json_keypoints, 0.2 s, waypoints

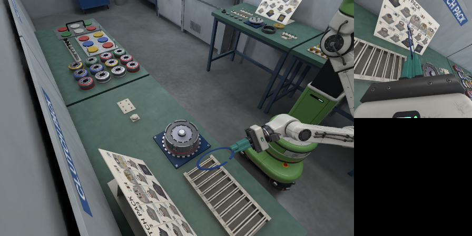R 863 18 1086, 91 -28 -32, 4 -70 71, 3. Base. Camera 1280 207 1721, -38 -54 -75, -82 58 1
{"arm": {"points": [754.5, 51.2, 1124.1, 862.9, 26.1, 1077.9, 863.8, 10.2, 1094.0]}, "base": [0.0, 0.0, 0.000]}

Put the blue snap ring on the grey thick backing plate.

{"arm": {"points": [751.9, 3.1, 1110.2, 860.0, -31.1, 1069.8, 860.7, -42.6, 1086.2]}, "base": [0.1, -0.1, 0.000]}
